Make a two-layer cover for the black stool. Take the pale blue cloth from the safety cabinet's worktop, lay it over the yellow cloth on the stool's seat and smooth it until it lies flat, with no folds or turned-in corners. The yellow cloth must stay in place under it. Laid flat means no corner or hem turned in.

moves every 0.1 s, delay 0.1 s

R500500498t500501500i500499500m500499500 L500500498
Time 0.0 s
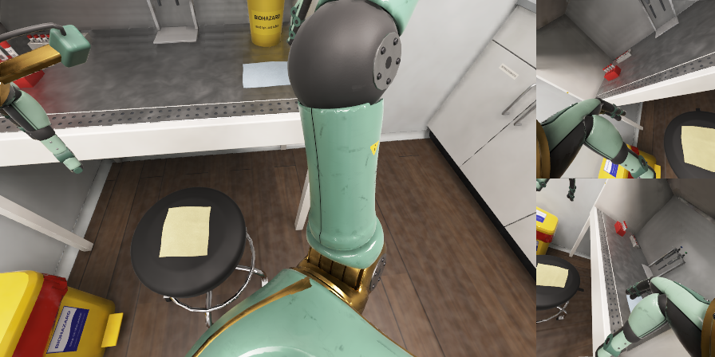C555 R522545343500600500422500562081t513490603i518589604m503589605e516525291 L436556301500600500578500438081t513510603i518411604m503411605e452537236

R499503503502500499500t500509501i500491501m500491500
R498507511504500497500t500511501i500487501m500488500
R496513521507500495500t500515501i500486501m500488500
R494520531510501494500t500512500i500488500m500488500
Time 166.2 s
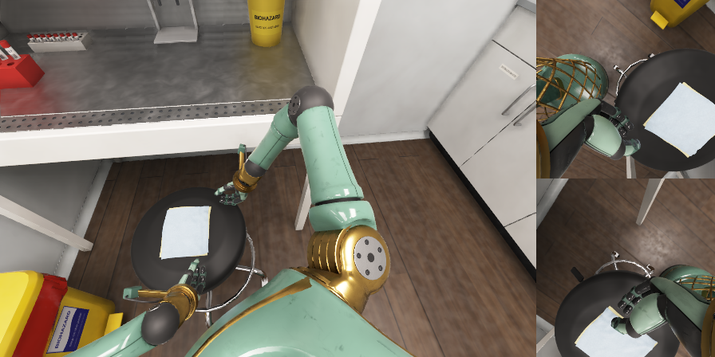C555 R468649339410544502544590496015t513525604i518553605m503553605e521561328 L460649286501540592495408540015t513475604i518447605m503447605e422594223

hold
R500500499
hold
R500499499
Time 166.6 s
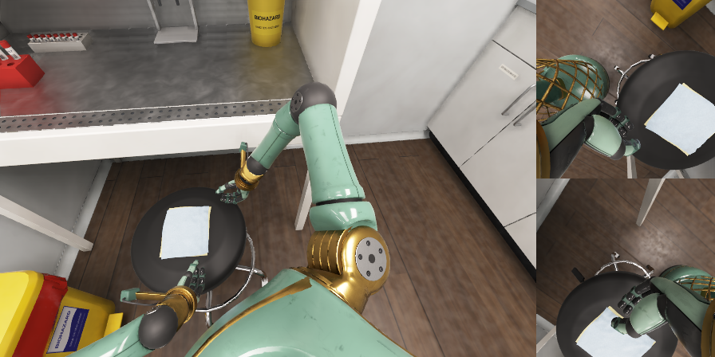C555 R468649339410544502544590496015t513525604i518553605m503553605e522561327 L460648286501540592495408540015t513475604i518447605m503447605e421594223

hold
R503497498t500491500i500508500m500509500 L499497496t500509500i500491500m500490500
R508493496t500483500i500517500m500517500 L495493492t500518500i500482500m500483500
R514488493t500479500i500521500m500518500 L490489487t500521500i500479500m500479500
R519484491m500516500 L486484481i500485500
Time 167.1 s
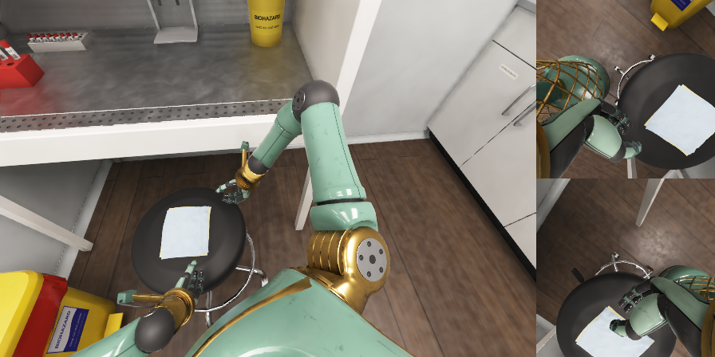C555 R471647338410544502544590496036t513515604i518564606m503564606e525558327 L458646283501540592495408540037t513485604i518435605m503436605e419591219

R522481490m500509500 L484482478
R523481490 L484481479
R520484491 L486484482
R514488493 L489488486
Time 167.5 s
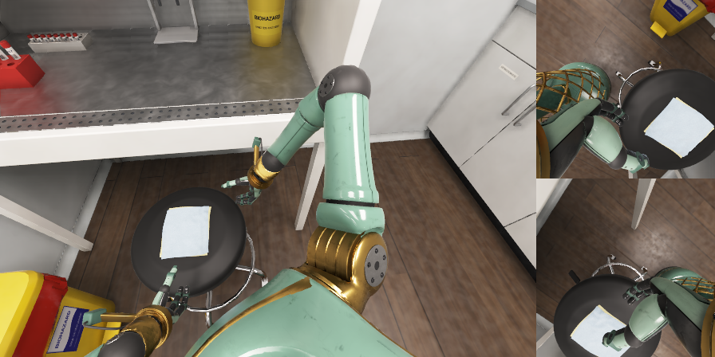C555 R480639335410544503544590496059t513504604i518575606m503575606e534550324 L452638275501540592495408540059t512497604i518425605m503425605e415584208

R509492496 L493493491
hold
hold
hold
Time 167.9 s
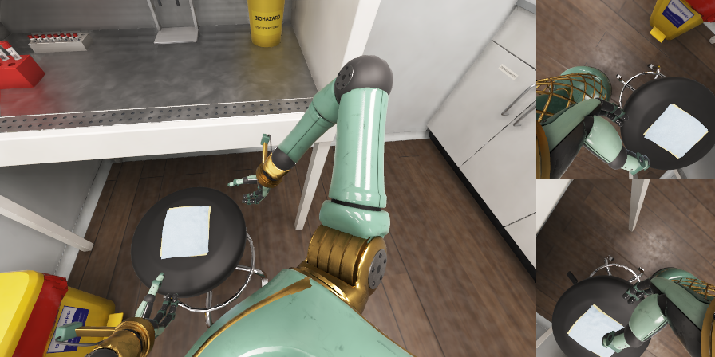C555 R483636334410544502544590496060t512503604i518575606m503576605e536548322 L449636272501540592495408540060t512497604i518424605m503425605e415582205

hold
hold
hold
hold
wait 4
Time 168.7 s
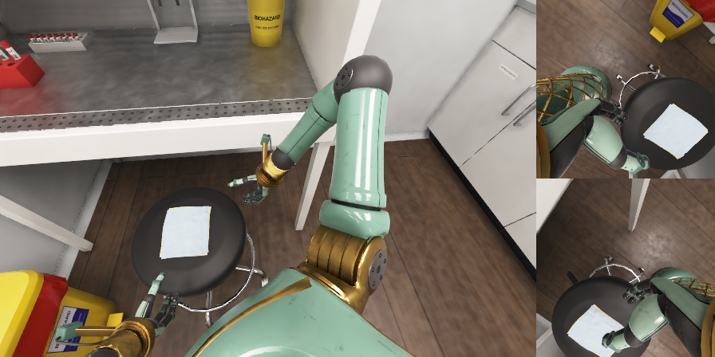C555 R483636334410544502544590496060t512503604i518575606m503576605e536548322 L449636272501540592495408540060t512497604i518424605m503425605e415582205

hold
hold
hold
hold
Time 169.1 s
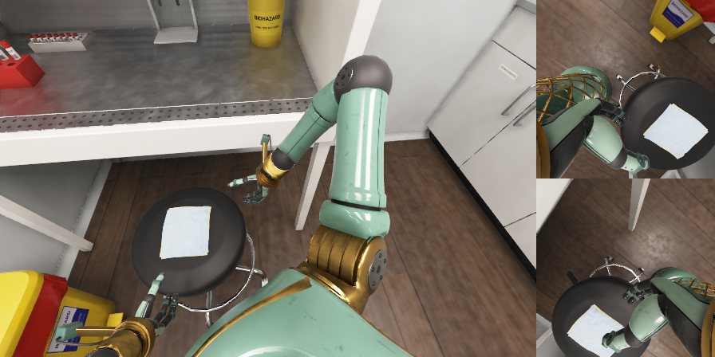C555 R483636334410544502544590496060t512503604i518575606m503576605e536548322 L449636272501540592495408540060t512497604i518424605m503425605e415582205

hold
hold
hold
hold
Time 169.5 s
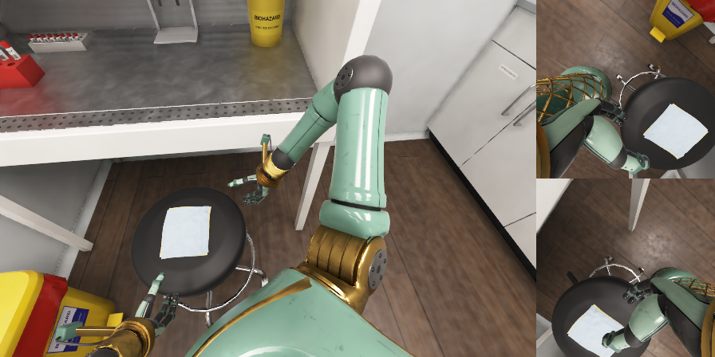C555 R483636334410544502544590496060t512503604i518575606m503576605e536548322 L449636272501540592495408540060t512497604i518424605m503425605e415582205

done
